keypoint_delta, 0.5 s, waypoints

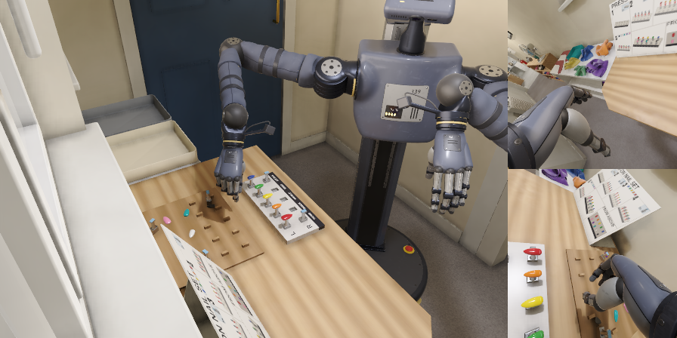R -62 768 923, 4 100 -1, -19 0 -98, 13, tips 15 27 124, 15 67 125, 6 43 74, -10 41 66, -22 40 59. L 390 597 720, 0 100 0, 18 0 98, 96, tips 15 12 123, 21 -106 124, 4 -106 125, -13 -107 122, -28 -104 102. Base. Camera 873, -1 59 81, 100 2 0

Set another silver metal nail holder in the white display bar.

R423519335511501497473501506t500500500i500500500m500500500r500500500l500500500 L500500500 B500500500
